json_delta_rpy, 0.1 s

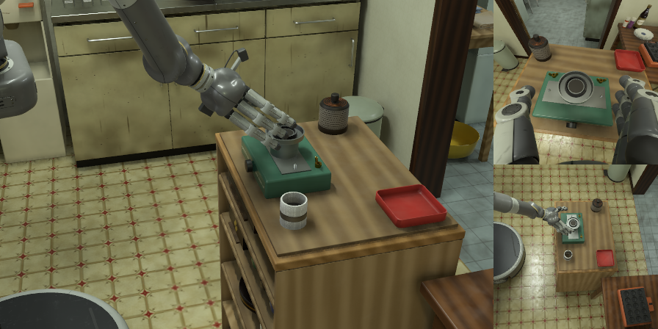R 644 -195 168, 79 -8 -61, -10 -100 0, 152, tips 0 -89 176, 30 87 178, 0 87 178, -30 88 178. Camera 64 -1343 803, 36 78 -51, 91 -42 0

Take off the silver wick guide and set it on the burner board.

{"arm": {"position": {"x": 6.9, "y": -1.0, "z": -8.6}, "grip": 0.87, "thumb": {"thumb_x": 0.0, "thumb_y": 1.5, "thumb_z": 0.1}, "index": {"index_x": 0.0, "index_y": -2.5, "index_z": 0.0}, "middle": {"middle_x": 0.0, "middle_y": -2.8, "middle_z": -0.2}, "ring": {"ring_x": 0.0, "ring_y": -2.4, "ring_z": 0.0}}}
